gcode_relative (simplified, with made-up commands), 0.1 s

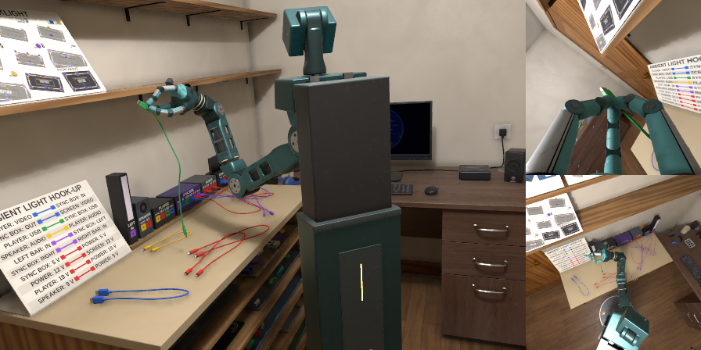R 346 410 1329, -41 91 -7, 17 0 -98, 1, tips 0 -9 151, 7 4 149, -7 4 149. Base. Camera -1049 481 1426, 93 -27 -25, -30 -95 -9

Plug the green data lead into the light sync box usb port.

G91 G1 X5.9 Y-4.1 Z-0.1 A0.0 B0.0 C-0.9 S0.1
M100 (base) 0.0 0.0 0.7
